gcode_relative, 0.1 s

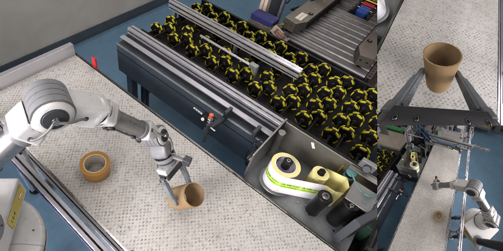R 591 152 95, 39 -32 -86, -60 -80 3, 77. Camera 483 -328 1017, 12 64 -76, 99 -7 10

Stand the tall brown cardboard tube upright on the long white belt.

G91 G1 X2.2 Y-1.0 Z-1.7 A-2.4 B-3.7 C-0.1 S71.4
